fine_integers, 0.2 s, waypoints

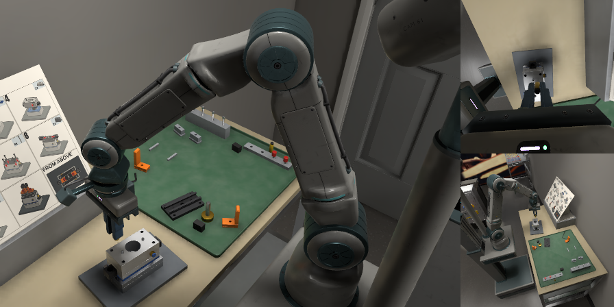R 441 199 161, 0 -1 -100, 99 -16 0, 10. Base. Camera -101 662 922, 41 -67 -62, -81 -58 8
44128,19910,16104,23843,20295,-77,1044,0,0,0

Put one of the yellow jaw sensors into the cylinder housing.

43525,22424,14027,23833,20419,-61,0,-6,4,-3
